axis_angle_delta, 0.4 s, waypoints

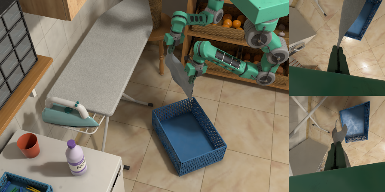R 260 -140 852, 18 0 -98, -98 0 -18, 2. L 260 129 851, 18 0 -98, -98 1 -18, 2. Base. Camera 978 1213 2218, -25 -61 -76, -93 38 0

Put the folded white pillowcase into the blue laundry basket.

right position: 0.0 0.0 -9.7; rotation: 0.59 -0.59 0.54 0.1; gripper: 0.1
left position: 0.0 0.0 -9.7; gripper: 0.0
base: 0.0 0.0 0.0
